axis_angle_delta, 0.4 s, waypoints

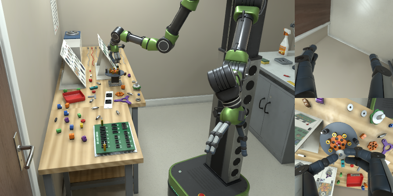R 437 -648 970, -1 4 -100, -16 99 4, 13, tips 0 -21 129, 12 8 130, -12 8 130. L 532 685 1100, 33 34 -88, -94 6 -33, 126, tips 0 75 145, 12 -74 147, -12 -74 147. Base. Camera 1101 1258 1654, -40 -81 -43, -90 44 1

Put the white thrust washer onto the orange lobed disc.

right position: 0.0 -0.7 -3.0; rotation: 0.12 0.06 0.99 0.5; gripper: 0.0; thumb: 0.0 0.4 -0.2; index: 0.0 -0.1 0.0; middle: 0.0 -0.1 -0.1
left position: 0.0 0.0 0.0
base: 0.0 0.0 0.0
